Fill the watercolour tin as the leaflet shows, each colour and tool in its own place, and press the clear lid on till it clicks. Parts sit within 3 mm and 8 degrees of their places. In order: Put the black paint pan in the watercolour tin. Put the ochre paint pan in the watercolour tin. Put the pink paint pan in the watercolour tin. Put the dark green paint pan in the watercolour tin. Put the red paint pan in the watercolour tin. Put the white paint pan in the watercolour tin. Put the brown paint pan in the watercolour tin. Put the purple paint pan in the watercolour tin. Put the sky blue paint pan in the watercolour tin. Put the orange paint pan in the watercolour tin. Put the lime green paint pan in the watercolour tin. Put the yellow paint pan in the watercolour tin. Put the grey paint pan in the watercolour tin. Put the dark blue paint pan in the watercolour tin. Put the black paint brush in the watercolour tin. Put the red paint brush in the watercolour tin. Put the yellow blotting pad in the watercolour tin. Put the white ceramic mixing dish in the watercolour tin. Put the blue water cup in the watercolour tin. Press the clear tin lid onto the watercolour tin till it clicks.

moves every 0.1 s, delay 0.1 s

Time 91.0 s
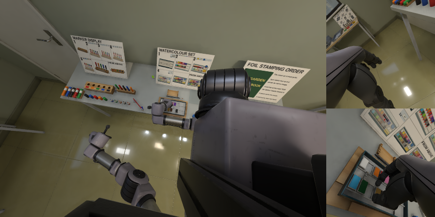C572 R504713319518597485536508593007t515531625i522563625m505543575r489540566l473537559e561650273 L385709262500600500598500481096t515512623i526395624m505394625r484394622l460398603e470631209

hold
hold
R500483500500498499500
R499466501500497498500t500498499i500501500
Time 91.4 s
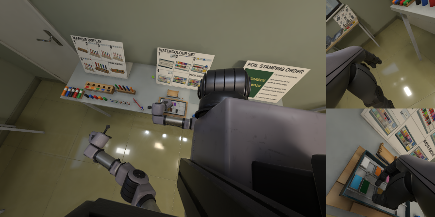C572 R504713319518597484536508593007t515531625i522563625m505543575r489540567l473537559e561650273 L386709262500600500598500481096t515512623i526395624m505394625r484394622l460398603e470631209

R497455506501495498500t500495499i501505500
R495452513501493497500t500491500i501508500
R490458524501492497500t500490500i501510500
R485467536501491497500
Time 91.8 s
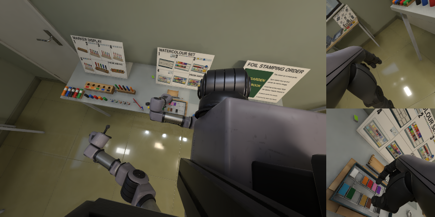C572 R503694323522597487529506596017t515524624i522569625m505543575r489540566l473537559e561650273 L386709262500600500598500481096t515512623i526395624m505394625r484394622l460398603e470631209

R482481545501491497500
R481494550502491497500
R480499552502492497500
R480500550502492497500
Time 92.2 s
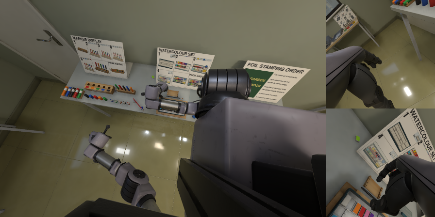C572 R495687343528596493516503599025t515519624i523574625m505543575r489540566l473537559e556651295 L386709262500600500598500481096t515512623i526395624m505394625r484394622l460398603e470631209

R480500549502492497500
R480500551502491498500
R480499552502491498500
R481500549503492498500
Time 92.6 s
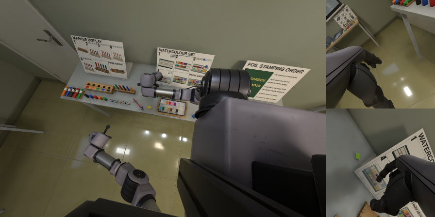C572 R487687365533594498503501600025t515519624i523574625m505543575r489540566l473537559e549647315 L386709263500600500598500481096t515512623i526395624m505394625r484394622l460398603e470631209

R480501550503491498500
R480504550503491498500
R482514546503491499500
R484527539503491499500
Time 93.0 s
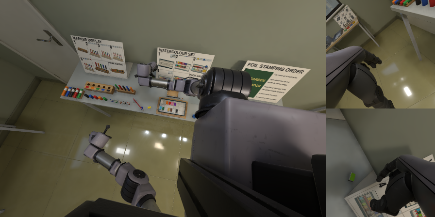C572 R478688387536593505491498600025t515519624i523574625m505543575r489540567l473537559e540643326 L386709263500600500598500481096t515512623i526395624m505394625r484394622l460398603e470631209

R489540528503491498500
R492547517503491499500
R496546506503492499500
R498538500503494500500
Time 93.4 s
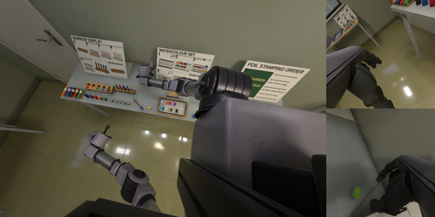C572 R474705399538592513479495598025t515519624i523574625m505543575r489540567l473537559e529643326 L386709262500600500598500481096t515512623i526395624m505394625r484394622l460398603e470631209

R499524498
hold
R500502499500499500500
hold
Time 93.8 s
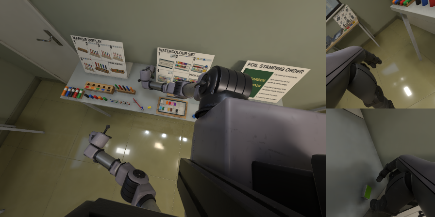C572 R474713399538591516475493597025t515519624i523574625m505543575r489540567l473537559e525644323 L386709263500600500598500481096t515512623i526395624m505394625r484394622l460398603e470631209

hold
R500508499500498501500
R501515498501496501500
R501516498
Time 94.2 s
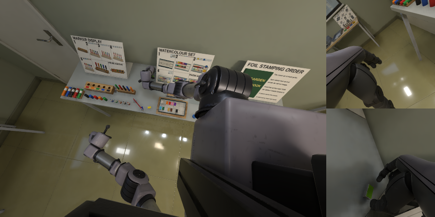C572 R474715399537591517473493596025t515519624i523574625m505543575r489540567l473537559e525644323 L386709263500600500598500481096t515512623i526395624m505394625r484394622l460398603e470631209

R500513499
R499507500
R500503500
R500502500
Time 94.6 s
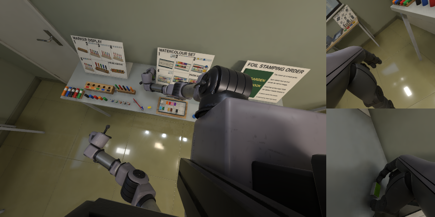C572 R474720399536591518471493596025t514519624i523574625m505543575r489540567l473537559e523644321 L386709262500600500598500481096t515512623i526395624m505394625r484394622l460398603e470631209

hold
Rt501501501
Ri500499500
Rt501505500i499496500
Rt501508500i499492500
Rt501512500i499490500
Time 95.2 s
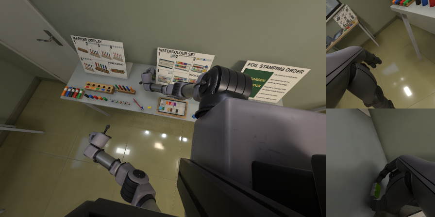C572 R474720399536591518471493596025t514518625i523573625m505543575r489540567l473537559e523644321 L386709262500600500598500481096t515512623i526395624m505394625r484394622l460398603e470631209

Rt502505499i500497499m500500499r500500499
Rt502509498i500492498m500500497r500500497l500501498
Rt502512497i499488497l500500497
Ri499488497m500500497r500500497
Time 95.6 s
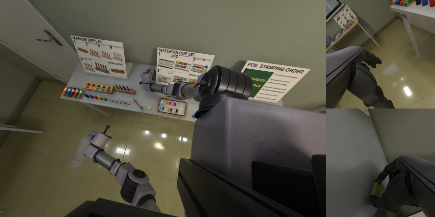C572 R474720399536591518471493596014t514526624i522567625m505543573r489540565l473538559e523644321 L386709262500600500598500481096t515512623i526395624m505394625r484394622l460398603e470631209

R501501499i499488497m500500497r500500497l500500498
R501498499t502512497m500500497r500500497l500500498
R501493499m500500497r500500497l500500498
R500489500t502508498i499492498m500500497r500500497l500500498
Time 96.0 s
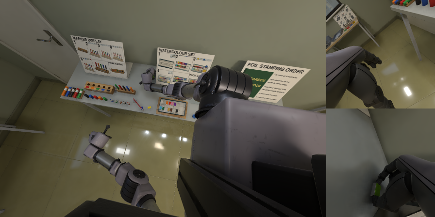C572 R474720399536591518471493596013t514527624i522566625m505543569r489540561l473538555e523644321 L386709262500600500598500481096t515512623i526395624m505394625r484394622l460398603e470631209

R500487500t502504500i500495499m500500497r500501497l500501498
R500492500r500501499
Rt501505499m500501499r500502500l500501499
Rl500501500
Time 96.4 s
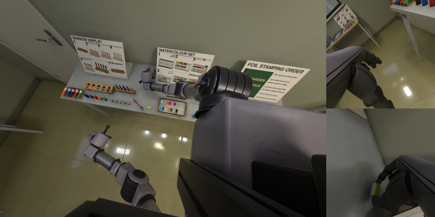C572 R474715399536591518471493596014t514526625i522566626m505543566r488541558l473538553e526644322 L386709262500600500598500481096t515512623i526395624m505394625r484394622l460398603e470631209

hold
R500497500
R501483500499502500500
R501468499498505501500
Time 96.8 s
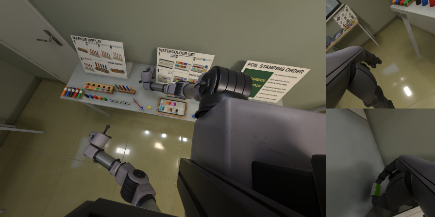C572 R474715399536591518471493596014t514526624i522566626m505544566r488542558l472539553e527644322 L386709262500600500598500481096t515512623i526395624m505394625r484394622l460398603e470631209

R503456495498506502500t501506499
R505450488498507502500t501507499i499493498
R509456477498508501500t501509498i499491497m500500499r500500499l500500499
R513464466498509501500t501510498i499490497m500500498r500501498l500501499
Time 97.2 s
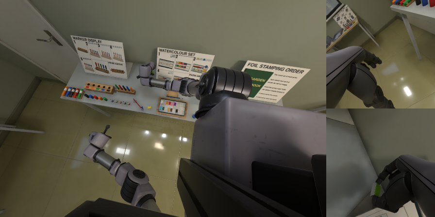C572 R475698396535593513479494598014t514526624i522566626m505544566r488542558l472539553e535643327 L386709262500600500598500481096t515512623i526395624m505394625r484394622l460398603e470631209

R517480457497508501500t502511497i499490497l500501498
R519493452497508501500t502513497i499489497m500501498
R520499449497508502500r500500499
R520501448498509502500t503512497i499488497
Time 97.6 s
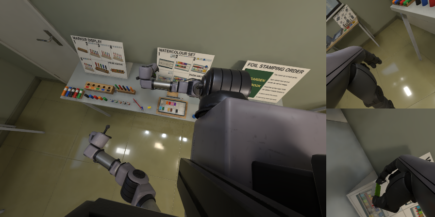C572 R482687379534594507491496600013t513527624i522566625m505545563r488543556l472540551e545644323 L386709263500600500598500481096t515512623i526395624m505394625r484394622l460398603e470631209

R520501449498509501500
R520501448497508501500
R520501448497508502500
R520500449498508502500
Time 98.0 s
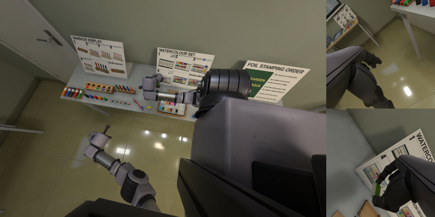C572 R490687356531595500503499600014t513527624i522566626m505545563r488543556l472540551e553649308 L385709262500600500598500481096t515512623i526395624m505394625r484394622l460398603e470631209

R520501448498508502500
R520504449498508502500
R519514453498509502500
R516526459499509502500
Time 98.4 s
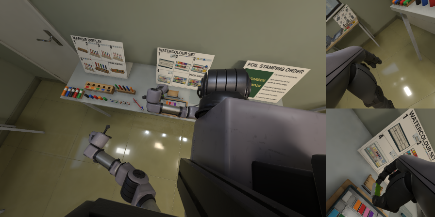C572 R498688334527596495514501599014t513527624i522566626m505545563r488543556l472540551e559651285 L386709262500600500598500481096t515512623i526395624m505394625r484394622l460398603e470631209

R512539470499508502500t502510498i499490497
R508547480499507502500t502505499i499493498
R504544490499506502500i499494498m500499501r500500501l500500501
R502536496499505502500t502507499i499493498
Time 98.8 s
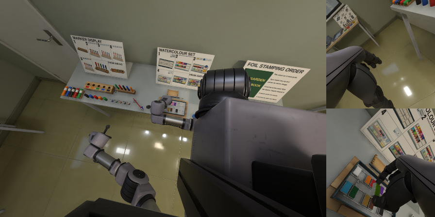C572 R504703320523597490526503596014t514527624i522566626m505545563r488543556l472540551e562649270 L386709262500600500598500481096t515512623i526395624m505394625r484394622l460398603e470631209

R501520500499503502500t502509498i500492498
Rt501510498i499491498
Rt501509498i499492498m500501499r500500499l500500499
Rt502505499i500495499m500501500r500499500
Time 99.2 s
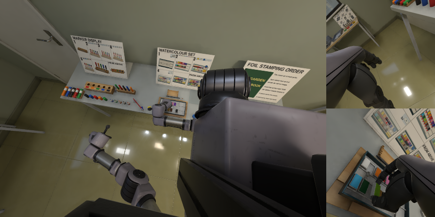C572 R504713319520597488531505595014t514526624i522566625m505544564r488543557l472540552e562650271 L386709262500600500598500481096t515512623i526395624m505394625r484394622l460398603e470631209

R499501500m500500501r500499501l500499501
R499505500500501500500t502505499m500499502
R498509500500503500500m500499502r500500502
R499508501
